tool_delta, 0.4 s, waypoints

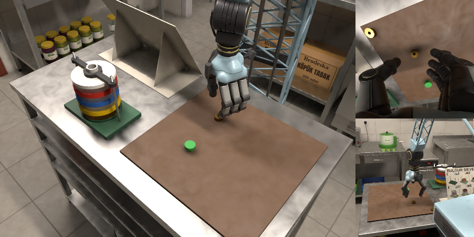R 132 625 730, 0 100 1, 45 1 -89, 70, tips 0 -48 176, 30 46 179, 0 46 178, -30 46 178. Base. Camera 718, 0 69 72, 100 1 0

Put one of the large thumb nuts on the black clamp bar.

R499500504500500500499t500500500i500500500m500500500r500500500
